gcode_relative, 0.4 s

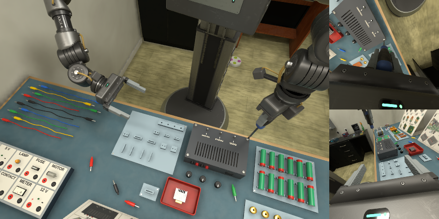R 513 -85 167, -11 96 -25, 99 12 0, 110. L 397 317 224, 0 0 -100, -86 50 1, 29. Base. Camera 777 200 719, -45 -28 -85, -50 86 -2

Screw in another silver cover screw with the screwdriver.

T2 G91 G1 X-0.3 Y-0.4 Z0.1 A0.1 B-0.2 C41.9 S0.1
